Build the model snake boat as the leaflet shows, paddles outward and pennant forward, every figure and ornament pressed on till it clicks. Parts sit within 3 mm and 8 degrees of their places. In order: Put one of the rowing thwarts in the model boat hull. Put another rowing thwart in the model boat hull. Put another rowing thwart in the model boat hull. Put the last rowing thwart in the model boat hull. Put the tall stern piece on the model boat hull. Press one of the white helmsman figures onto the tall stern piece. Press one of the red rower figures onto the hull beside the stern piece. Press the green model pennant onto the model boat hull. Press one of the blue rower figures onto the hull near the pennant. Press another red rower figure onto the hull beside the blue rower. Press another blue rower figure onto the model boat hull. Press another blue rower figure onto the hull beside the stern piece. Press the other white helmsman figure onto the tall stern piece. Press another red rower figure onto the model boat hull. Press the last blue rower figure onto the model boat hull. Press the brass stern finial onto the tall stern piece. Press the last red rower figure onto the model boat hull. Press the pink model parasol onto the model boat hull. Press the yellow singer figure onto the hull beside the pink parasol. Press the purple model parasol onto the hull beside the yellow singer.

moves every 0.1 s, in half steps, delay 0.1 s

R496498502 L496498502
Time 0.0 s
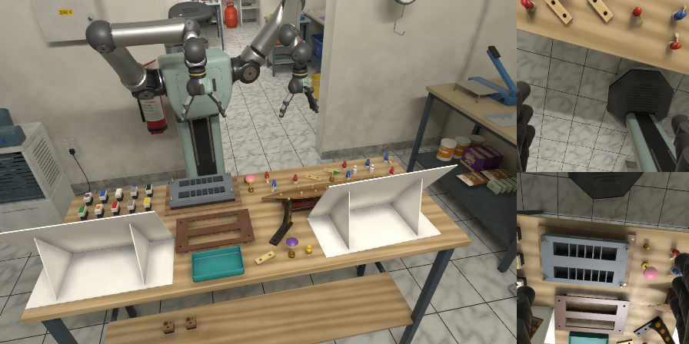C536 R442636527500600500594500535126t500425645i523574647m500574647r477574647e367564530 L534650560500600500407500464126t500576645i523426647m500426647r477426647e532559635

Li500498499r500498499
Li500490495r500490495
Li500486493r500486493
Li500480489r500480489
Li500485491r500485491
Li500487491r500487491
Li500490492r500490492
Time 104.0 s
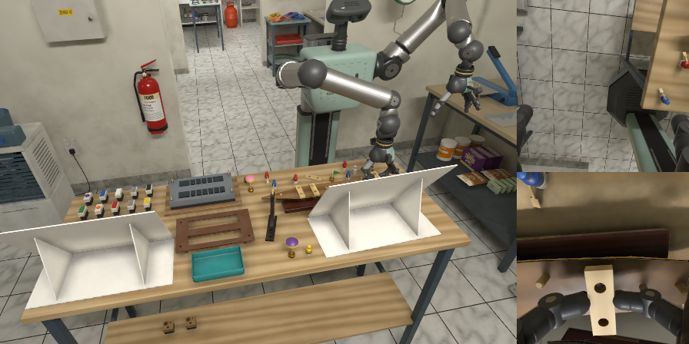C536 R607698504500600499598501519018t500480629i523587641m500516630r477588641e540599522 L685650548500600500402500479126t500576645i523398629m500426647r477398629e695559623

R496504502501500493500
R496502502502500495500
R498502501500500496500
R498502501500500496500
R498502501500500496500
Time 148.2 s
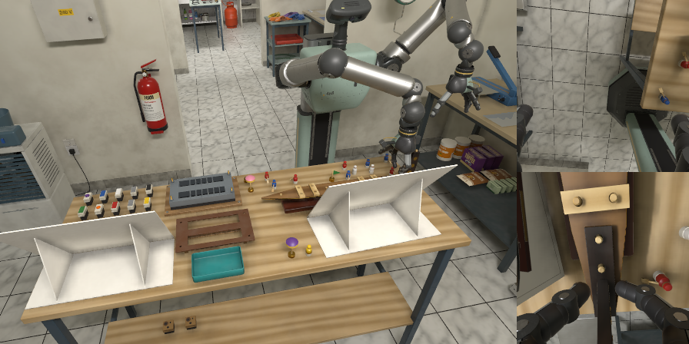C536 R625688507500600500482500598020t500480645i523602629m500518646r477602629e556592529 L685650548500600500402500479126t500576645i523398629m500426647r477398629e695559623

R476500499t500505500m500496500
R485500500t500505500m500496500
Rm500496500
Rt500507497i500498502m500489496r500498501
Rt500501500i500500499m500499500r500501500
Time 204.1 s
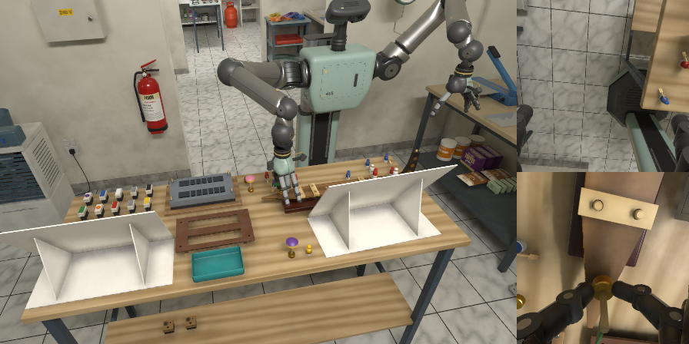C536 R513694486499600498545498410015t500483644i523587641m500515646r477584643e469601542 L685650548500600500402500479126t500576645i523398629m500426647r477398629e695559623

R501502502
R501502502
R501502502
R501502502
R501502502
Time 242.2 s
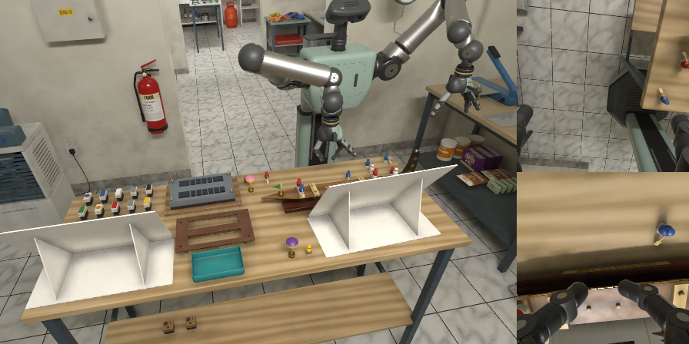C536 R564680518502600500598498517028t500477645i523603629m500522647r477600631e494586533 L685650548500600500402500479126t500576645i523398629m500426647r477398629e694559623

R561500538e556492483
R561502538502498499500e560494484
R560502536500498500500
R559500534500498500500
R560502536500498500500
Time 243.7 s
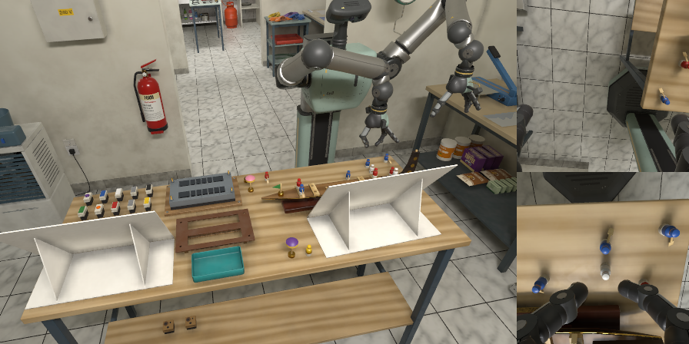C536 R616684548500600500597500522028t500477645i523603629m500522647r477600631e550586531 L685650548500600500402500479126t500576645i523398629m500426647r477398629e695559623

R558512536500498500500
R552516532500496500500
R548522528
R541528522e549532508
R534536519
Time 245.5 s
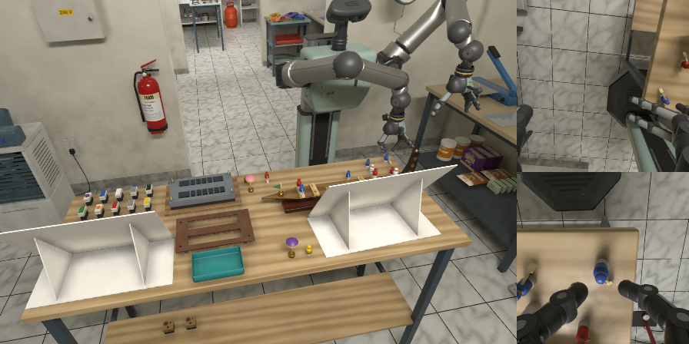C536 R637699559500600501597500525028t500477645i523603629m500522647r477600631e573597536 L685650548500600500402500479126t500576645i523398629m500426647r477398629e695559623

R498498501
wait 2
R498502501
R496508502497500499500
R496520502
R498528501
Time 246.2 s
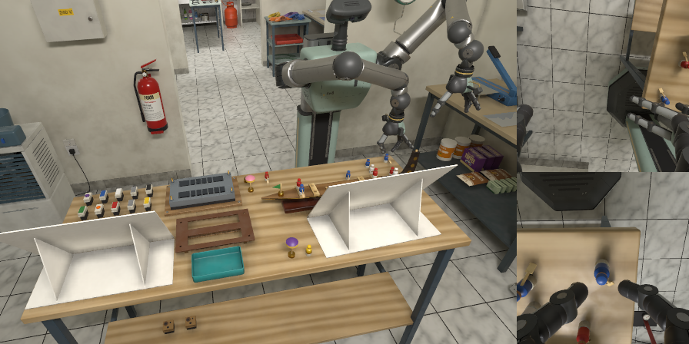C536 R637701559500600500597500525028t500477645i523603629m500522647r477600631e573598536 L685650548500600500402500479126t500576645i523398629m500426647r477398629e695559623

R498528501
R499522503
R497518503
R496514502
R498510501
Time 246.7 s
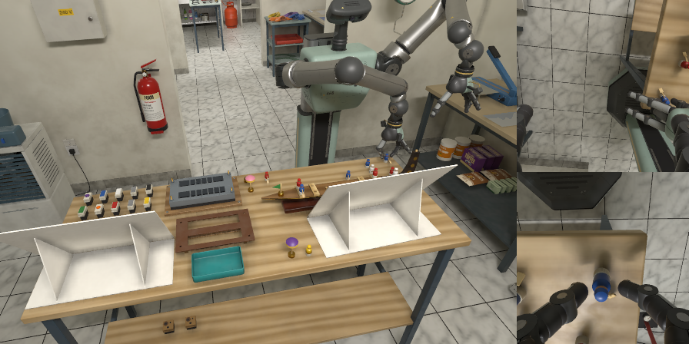C536 R637708559500600499597500525028t500477645i523603629m500522647r477600631e575602536 L685650548500600500402500479126t500576645i523398629m500426647r477398629e695559623

R498506501
R498504501
R498502501
hold
hold
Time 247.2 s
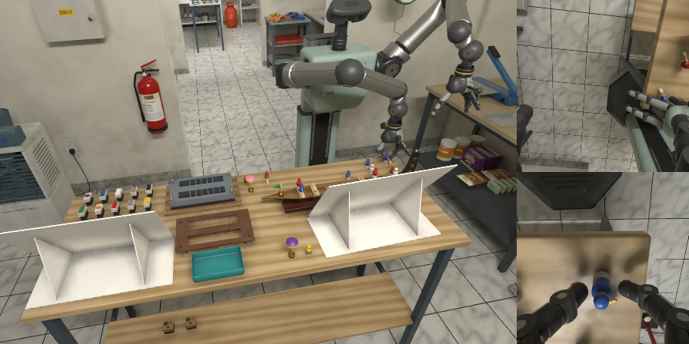C536 R637709559500600499597500525028t500477645i523603629m500522647r477600631e575603536 L685650548500600500402500479126t500576645i523398629m500426647r477398629e695559623

Rt500502500m500498500r500502498
Rt500506500m500495500
hold
Rt500506500m500495500
Rt500506500m500495500r500503497
Rt500506500m500495500
Rt500501499m500499499
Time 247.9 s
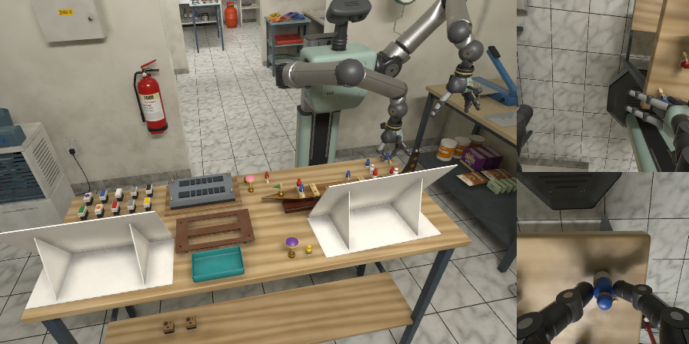C536 R637709559500600499597500525015t500483645i523603629m500516647r477599632e575603536 L685650548500600500402500479126t500576645i523398629m500426647r477398629e695559623

Rt500507497i500498501m500488495r500502498
Rt500514493i500495504m500478489r500499501
Rt500519491i500494505m500472486r500496503
Ri500494505r500494504
Ri500494505r500494505
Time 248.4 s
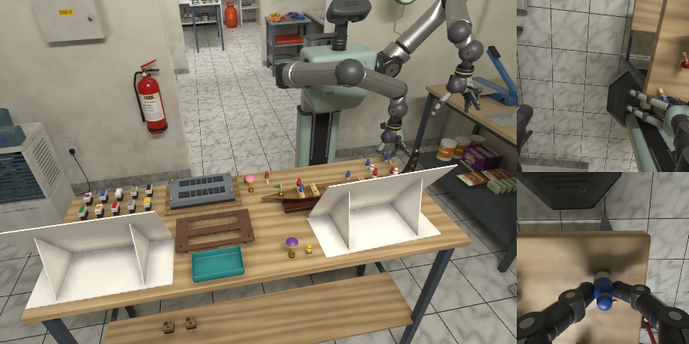C536 R637709559500600499597500525011t500485644i523598633m500514646r477596635e575603536 L685650548500600500402500479126t500576645i523398629m500426647r477398629e695559623

Ri500494505r500493504
Ri500493505r500493504
Ri500493504r500493504
Ri500496503r500493504
Ri500495503r500493504
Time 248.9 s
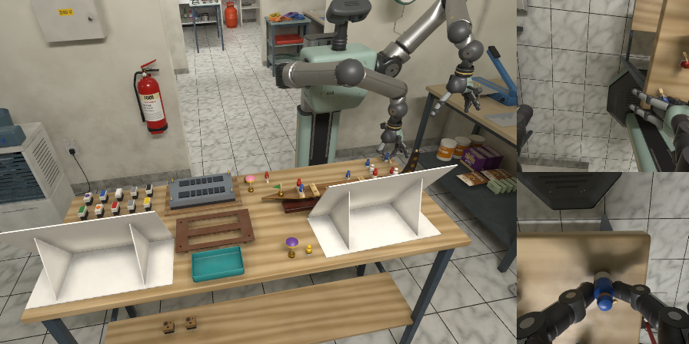C536 R637709559500600499597500525011t500485644i523588640m500514646r477586641e575603536 L685650548500600500402500479126t500576645i523398629m500426647r477398629e695559623

Ri500495503r500494503
R496494502i500498501
R496488502i500499501r500497501
R497478503i500498501
R497466503i500499500
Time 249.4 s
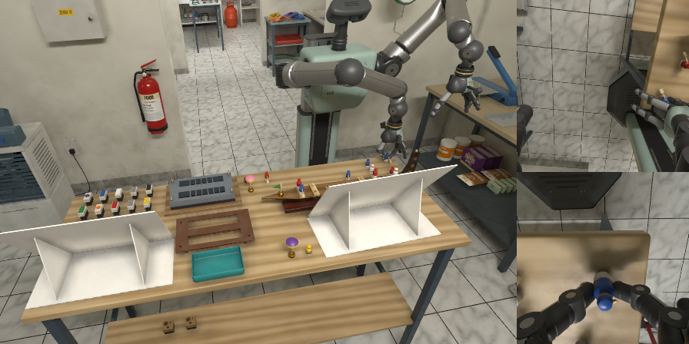C536 R637708559500600499597500525011t500485644i523586642m500514646r477579645e574602536 L685650548500600500402500479126t500576645i523398629m500426647r477398629e695559623

R496454502i500502499e492470506
R498444501i500500499e489464509
R499446503e490470506
R496454500i500499500e489476505
R486464493i500496502e483478501
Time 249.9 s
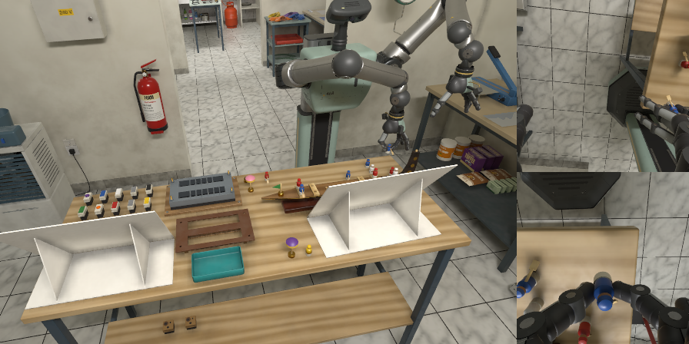C536 R637695559500600499597500525011t500485644i523583643m500514646r477578645e571593537 L685650548500600500402500479126t500576645i523398629m500426647r477398629e694559623

R476472488i500495502
R464476480
R454480472
R445482466
R442484464501502502500
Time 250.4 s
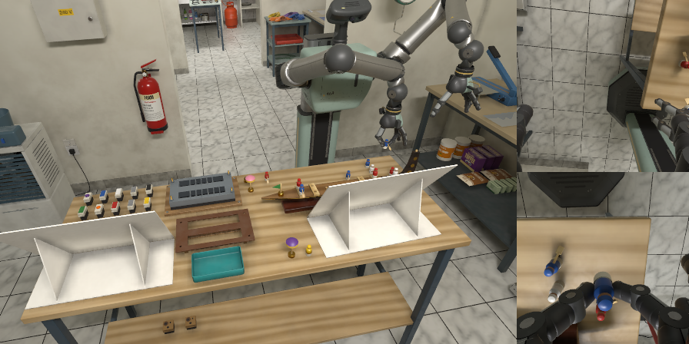C536 R628688553500600499597500525011t500485644i523578645m500514646r477578645e559589533 L685650548500600500402500479126t500576645i523398629m500426647r477398629e694559623

R440486464500506500500
R439486462500508500500e436488481
R442486464500508500500e438488487
R445486466500508500500e441492488
R448488468500508500500e444496491
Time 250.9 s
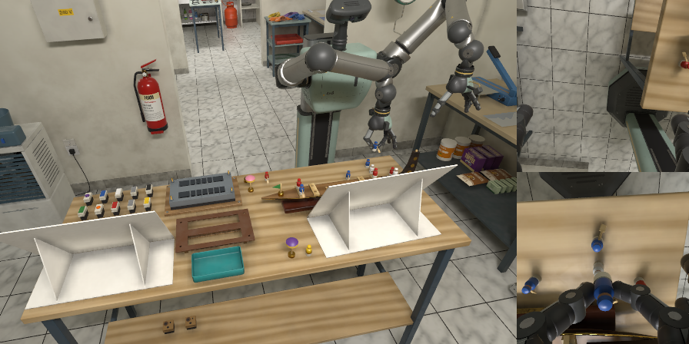C536 R613685543501600500598500519011t500485644i523578645m500514646r477578645e542587528 L685650548500600500402500479126t500576645i523398629m500426647r477398629e695559623

R452490468499508498500e445496492
R454490467499510498500
R454488467500510500500
R454490467500508500500
R453490465500508500500
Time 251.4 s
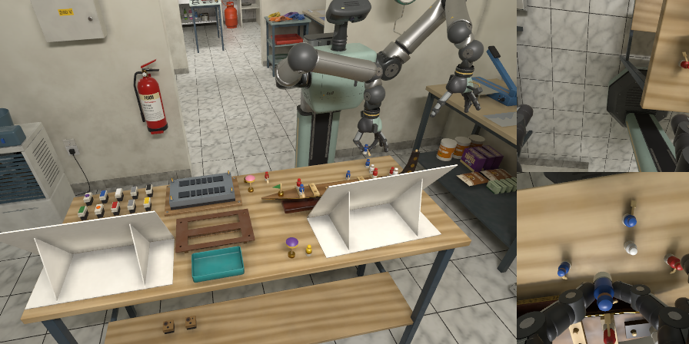C536 R600682533502600500599498511011t500485644i523578645m500514646r477578645e527586526 L685650548500600500402500479126t500576645i523398629m500426647r477398629e695559623

R452490463500508500500
R452490463499510498500
R453492465499508498500
R454492467500508500500e457498507
R455492464500508500500e458496509
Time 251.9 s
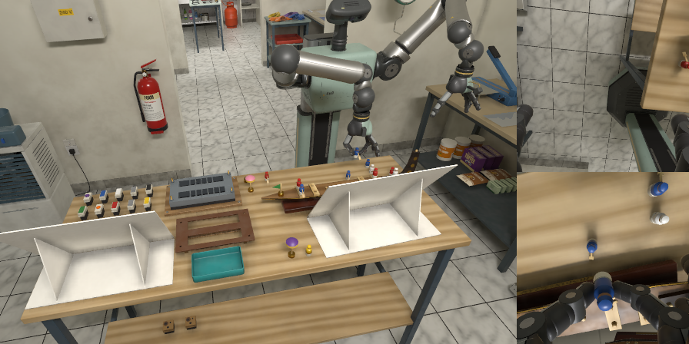C536 R588680523503600500600497503011t500485644i523578645m500514646r477578645e514587527 L685650548500600500402500479126t500576645i523398629m500426647r477398629e695559623

R455492464497508499500
R455494464497510499500
R454496463500510500500e466494512
R454496463500508500500e471484519
R455496464499508498500e469490515
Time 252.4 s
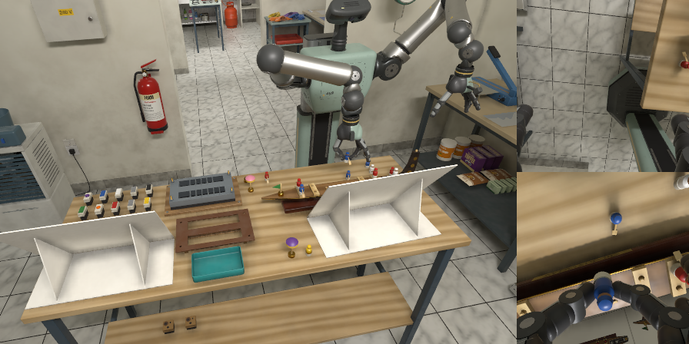C536 R576679512503600499600497494011t500485644i523578645m500514646r477578645e503585530 L685650548500600500402500479126t500576645i523398629m500426647r477398629e695559623

R453496465499508498500
R451498464500508500500
R446502459500510500500
R442502455499510498500
R440504454499508498500
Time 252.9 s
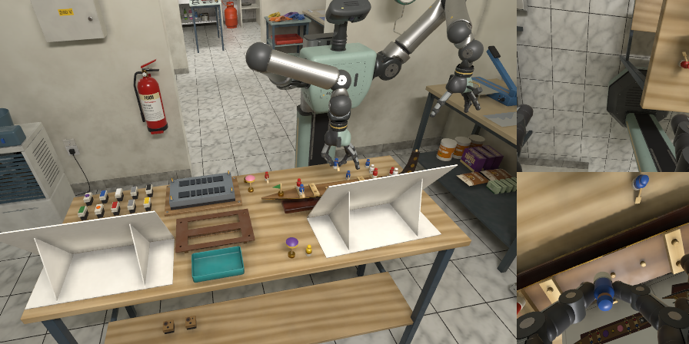C536 R563679501504600499599495486011t500485644i523578645m500514646r477578645e493587533 L685650548500600500402500479126t500576645i523398629m500426647r477398629e695559623

R440504455500508500500e475508508
R449506460500506500500e485506506
R454508463e486508503
R462510470498502501500
R469512476
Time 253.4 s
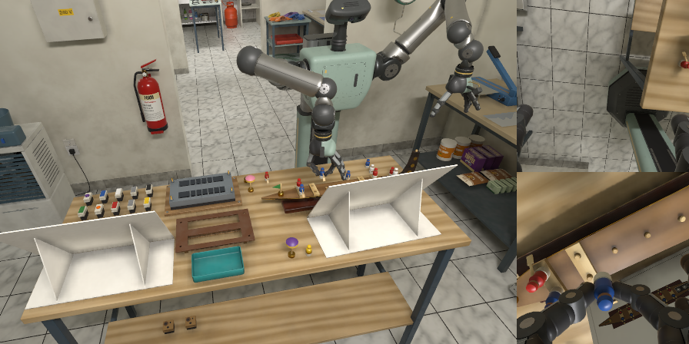C536 R548681489505600499598494481011t500485644i523578645m500514646r477578645e487590535 L685650548500600500402500479126t500576645i523398629m500426647r477398629e695559623

R481516486
R491522495
R498530501
R501534502
R501528502
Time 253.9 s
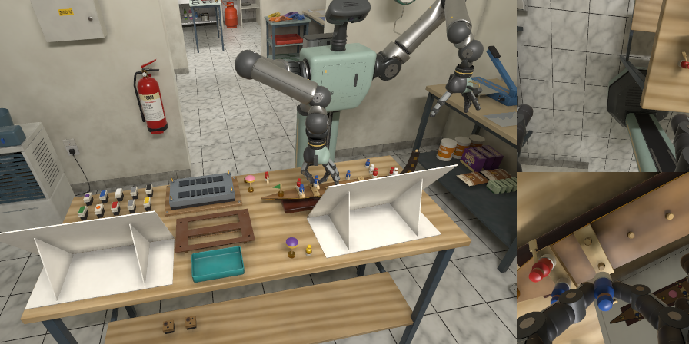C536 R545687486505600498598495481011t500485644i523578645m500514646r477578645e486594533 L685650548500600500402500479126t500576645i523398629m500426647r477398629e695559623

R501516502
R499506503
hold
hold
hold
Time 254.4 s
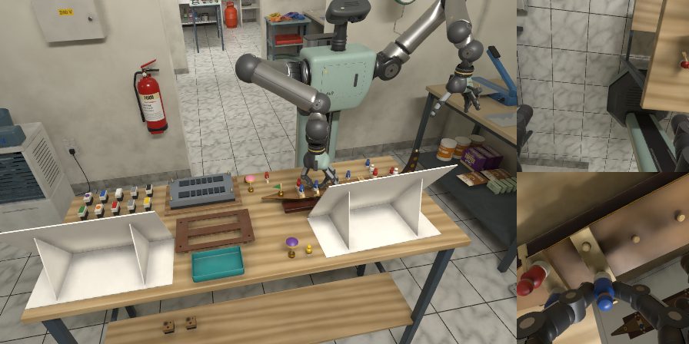C536 R545691486505600498598495481011t500485644i523578645m500514646r477578645e486595532 L685650548500600500402500479126t500576645i523398629m500426647r477398629e695559623

hold
hold
R501498502
R502498504
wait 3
R499500503502498499500t500525487m500464479
R497502503t500526486m500462477
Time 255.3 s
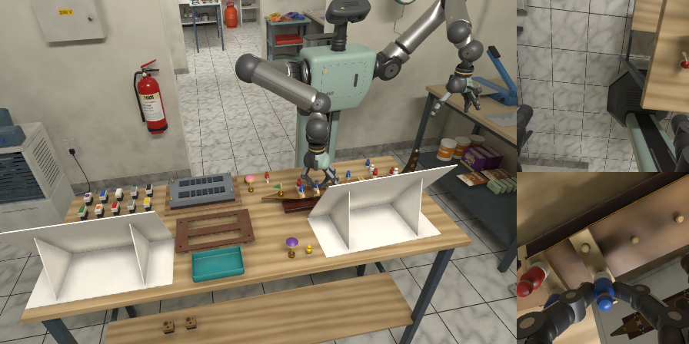C536 R545691487505600499598495481011t500486644i523578645m500514646r477578645e487595532 L685650548500600500402500479126t500576645i523398629m500426647r477398629e695559623

R496504502t500526485m500461476
R496504502499498498500
R499504503
R500504504500500500500
R499502503
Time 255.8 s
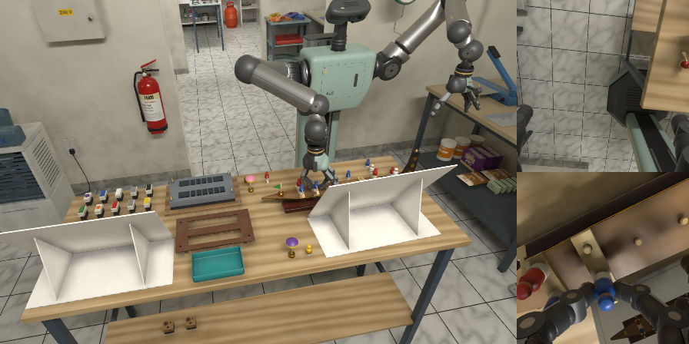C536 R545692487506600499598494482010t500486644i523578645m500515646r477578645e486596532 L685650548500600500402500479126t500576645i523398629m500426647r477398629e695559623

R499502503
R499504503
R499506503
R498504501
R498506501
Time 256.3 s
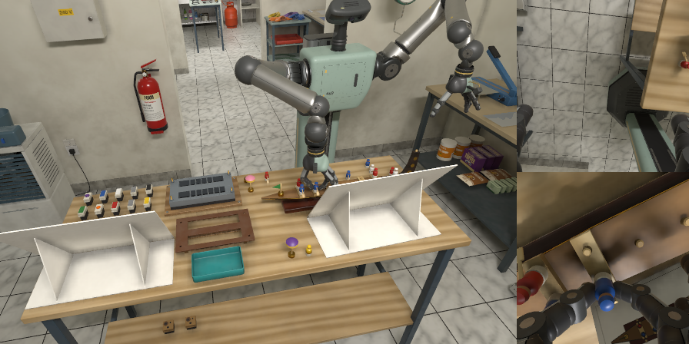C536 R545693487506600499598494482010t500487644i523578645m500515646r477578645e486596532 L685650548500600500402500479126t500576645i523398629m500426647r477398629e695559623

R501508502
R501510502
R501514502
R501516502
R499516503
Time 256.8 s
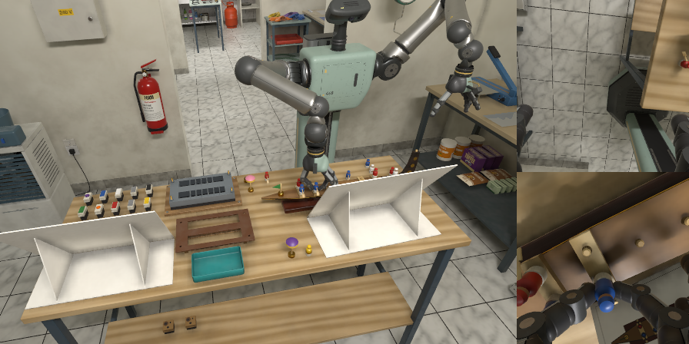C536 R545694487506600499598494482010t500487643i523578645m500514645r477578645e486597532 L685650548500600500402500479126t500576645i523398629m500426647r477398629e695559623

R499516503
hold
hold
R499512503
R499508503
R499504503
R499500503
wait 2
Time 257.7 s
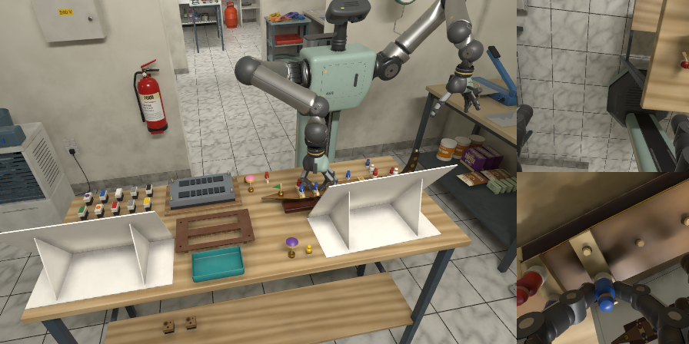C536 R545694487506600499598494482010t500487643i523578645m500514645r477578645e486597532 L685650548500600500402500479126t500576645i523398629m500426647r477398629e694559623

Rt500521490i500499501m500467482r500499500
R499500503t500515494m500475488
R499498503t500511496m500480492
R499498503t500509497m500484494
R499496503t500508497m500487495
Rt500507498m500489496
R499496503t500506498m500490497r500501500
Ri500501499m500491497
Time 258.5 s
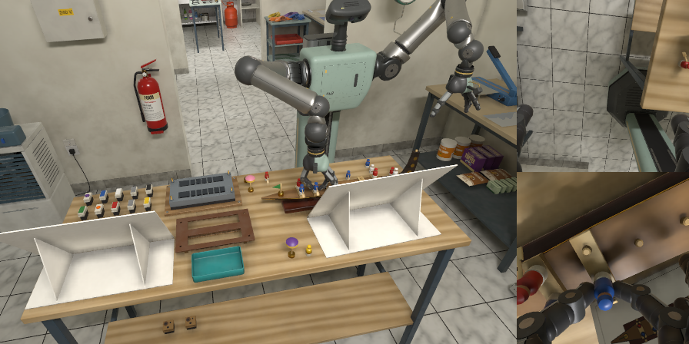C536 R545693487506600499598494482013t500485645i523577645m500515647r477578645e486597532 L685650548500600500402500479126t500576645i523398629m500426647r477398629e695559623

Rt500505498m500492497r500502500
Ri500503498m500492497r500502499
Rt500504499m500494498
Rt500501500i500500501m500498500r500499500
Rt500499500i500498501m500501500
hold
Rt500499500
Rt500499500m500501500
Rt500497500m500503500
Rt500496500m500505500
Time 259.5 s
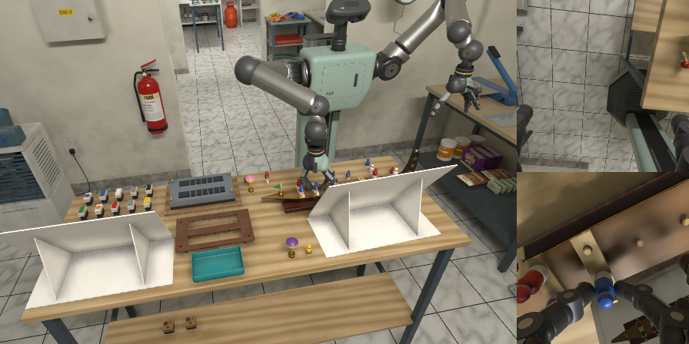C536 R545693487506600499598494482018t500483645i523577645m500518647r477578645e486597532 L685650548500600500402500479126t500576645i523398629m500426647r477398629e695559623

Rt500496500i500505498m500503500r500504498
Rt500496500i500515492r500512494
Ri500517491r500514492
Ri500516490r500516490
Ri500512491r500514490
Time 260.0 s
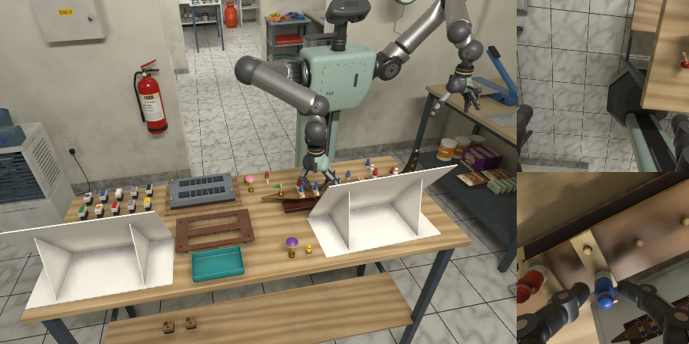C536 R545693487506600499598494482026t500478645i523594637m500521647r477591638e486597532 L685650548500600500402500479126t500576645i523398629m500426647r477398629e695559623

Ri500508493r500509493
Ri500506495r500506495
hold
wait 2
R501496502t500499500m500501500
R501492502
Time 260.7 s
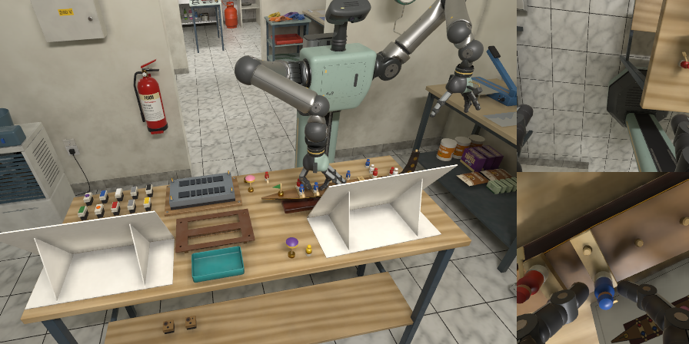C536 R545693487506600499598494482026t500478645i523603629m500521647r477602630e486596532 L685650548500600500402500479126t500576645i523398629m500426647r477398629e695559623

R499486503
R499480503
R501474502
R501470502
R499470503
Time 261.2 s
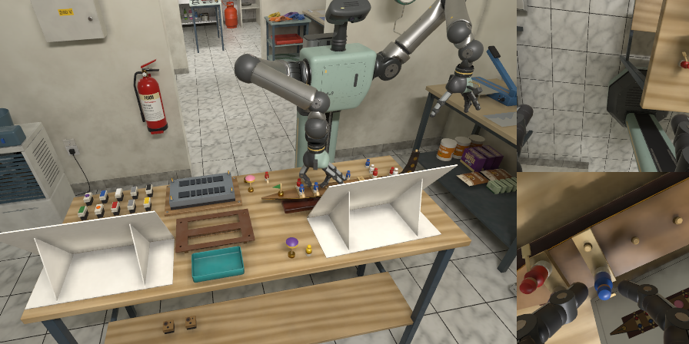C536 R545688487506600499598494482028t500477645i523602629m500522647r477602630e486594533 L685650548500600500402500479126t500576645i523398629m500426647r477398629e695559623

R499472503
R498476501
R498480501
R501484502
R502488504500498500500
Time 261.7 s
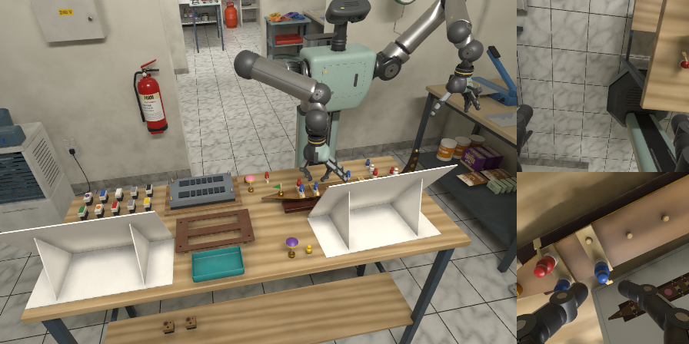C536 R545682487506600499598494482028t500477645i523602629m500522647r477602630e486592534 L685650548500600500402500479126t500576645i523398629m500426647r477398629e695559623

R505490507500488500500
R511492511500478500500
R514492514500470500500
R518492517499464498500
R521492519499462498500e513486499
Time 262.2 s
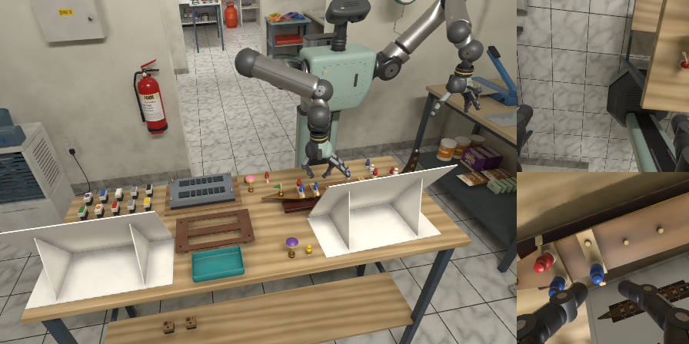C536 R548680489506600500600494500028t500477645i523602629m500522647r477602630e487590534 L685650548500600500402500479126t500576645i523398629m500426647r477398629e695559623

R522494521500462500500
R522496521500464500500
R524496522499464498500
R524496522499464498500
R522496521500462500500
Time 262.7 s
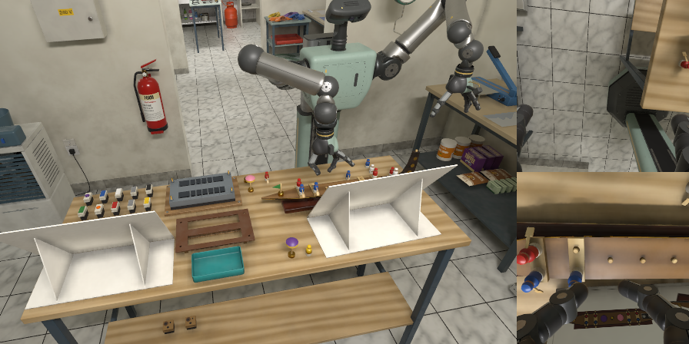C536 R554679494507600502593493535028t500477645i523602629m500522647r477602630e490587534 L685650548500600500402500479126t500576645i523398629m500426647r477398629e695559623

R519496520500462500500
R519498520499462498500
R518498518499464498500e515488500
R517500519500464500500
R517500519500464500500
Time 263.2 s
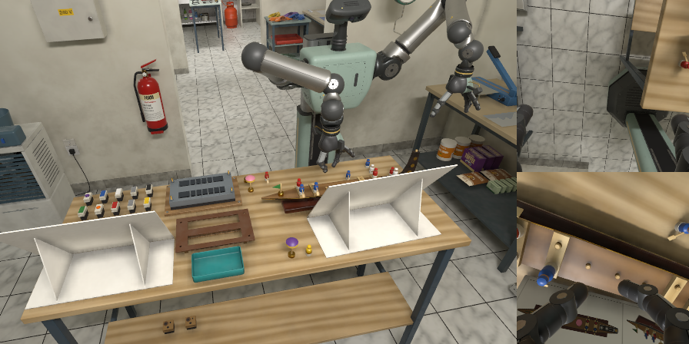C536 R560678499506600504575493566028t500477645i523602629m500522647r477602630e494585534 L685650548500600500402500479126t500576645i523398629m500426647r477398629e695559623

R517500519499464498500
R517498521499464498500
R517500521499462498500
R517500521497462499500
R517502521498464501500
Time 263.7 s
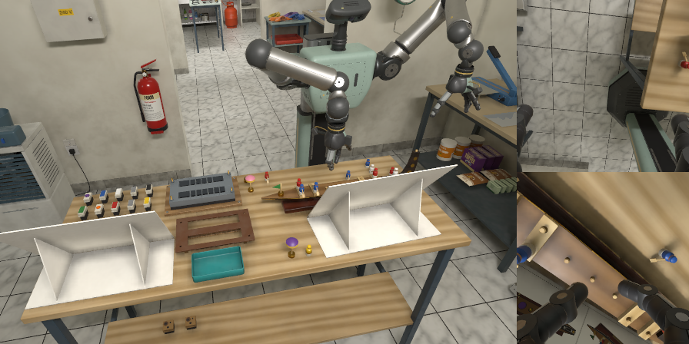C536 R565679504505600505547493588028t500477645i523602629m500522647r477602630e497583534 L685650548500600500402500479126t500576645i523398629m500426647r477398629e695559623

R515502522500464500500e522488500
R515502522499462498500
R517500521499462498500
R517500521499464498500
R517502521497462499500
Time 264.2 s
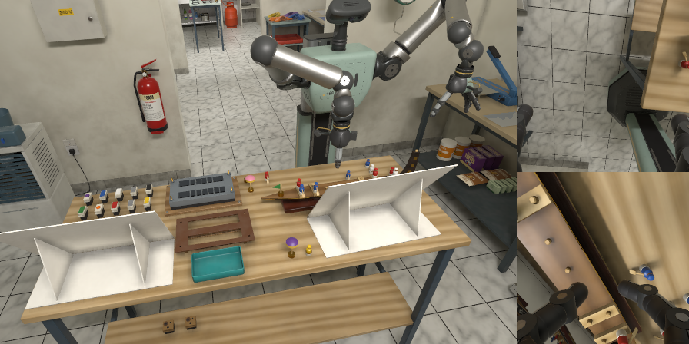C536 R569679510504600506514494599028t500477645i523602629m500522647r477602630e502581534 L685650548500600500402500479126t500576645i523398629m500426647r477398629e695559623

R515502520497464499500
R515502520500464500500
R515504520500464500500
R515504520497462499500e522490502
R515504520497464499500
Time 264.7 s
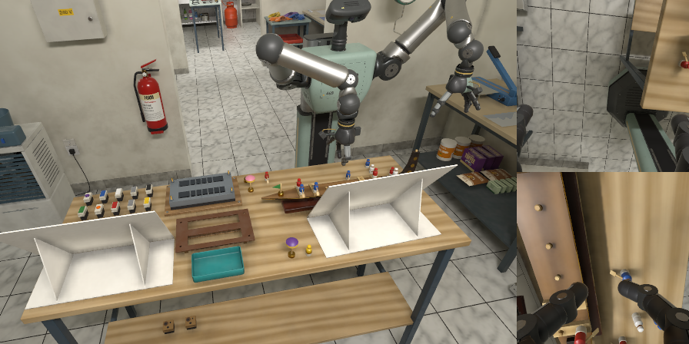C536 R574680515502600505479495598028t500477645i523602629m500522647r477602630e506579534 L685650548500600500402500479126t500576645i523398629m500426647r477398629e695559623

R513504521499464498500
R514504518499462498500
R513504516497464499500
R514504518498464501500
R512506519498462501500
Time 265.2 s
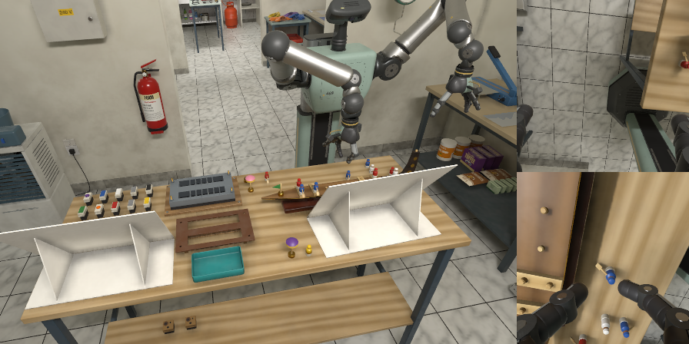C536 R578682519501600504446497584028t500477645i523602629m500522647r477602630e511577533 L685650548500600500402500479126t500576645i523398629m500426647r477398629e695559623

R512508519497462499500
R514510518497464499500e522494500
R514512518499464498500e524494501
R512516519499464498500
R511518517497464499500
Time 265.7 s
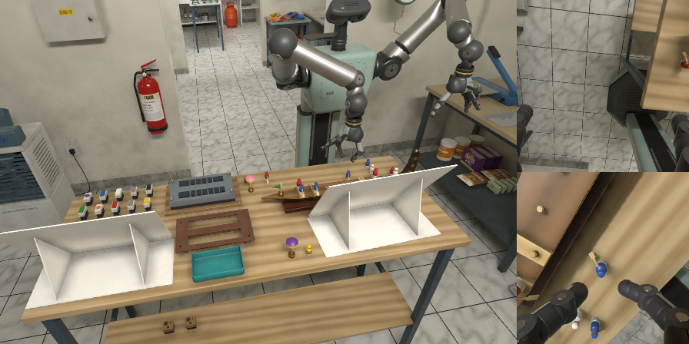C536 R582685524500600503420498560028t500477645i523602629m500522647r477602630e517576533 L685650548500600500402500479126t500576645i523398629m500426647r477398629e695559623

R511520515497462499500
R510520513497462499500
R506518510497464499500
R503518507497464499500
R504520505497468499500
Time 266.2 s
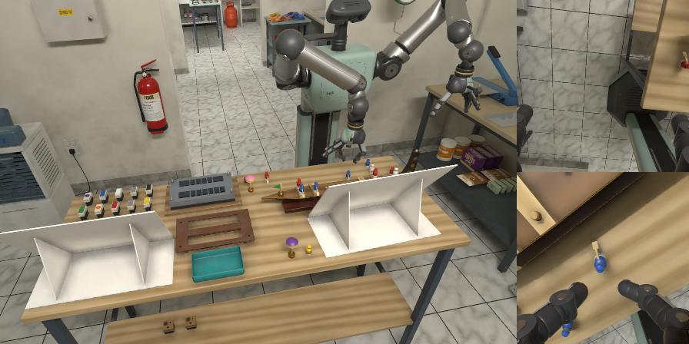C536 R585691527500600501404500529028t500477645i523602629m500522647r477602630e522577532 L685650548500600500402500479126t500576645i523398629m500426647r477398629e695559623

R504522505498474501500
R502522504500486500500
R502522504
R501520502499500498500
R499516503e511506495
